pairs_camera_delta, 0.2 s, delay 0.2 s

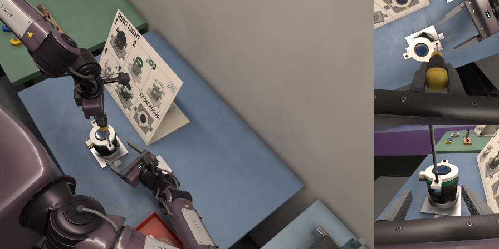R -217 95 1050, -75 -44 49, 65 -63 43, 84. L -249 -23 924, -4 53 85, 16 84 -52, 28. Base. Camera 1937, 4 -53 -85

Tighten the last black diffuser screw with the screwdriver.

R: position x=+0 y=+0 z=+0 | L: position x=-1 y=+4 z=+5 grip=-28 | base forward=+0 left=+0 turn_left=+0.0
